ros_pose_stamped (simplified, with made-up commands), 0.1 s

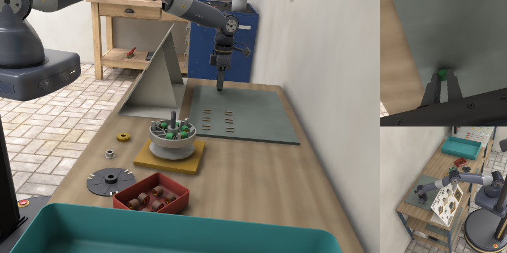R 587 413 33, 0 0 -100, 29 -96 0, 14. Base. Camera 796 -797 445, -22 87 -44, 96 28 7
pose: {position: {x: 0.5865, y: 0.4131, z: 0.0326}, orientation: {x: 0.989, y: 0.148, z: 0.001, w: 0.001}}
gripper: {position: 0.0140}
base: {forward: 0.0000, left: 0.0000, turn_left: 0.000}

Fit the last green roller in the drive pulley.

pose: {position: {x: 0.5867, y: 0.4118, z: 0.0366}, orientation: {x: 0.989, y: 0.148, z: 0.001, w: 0.001}}
gripper: {position: 0.0000}
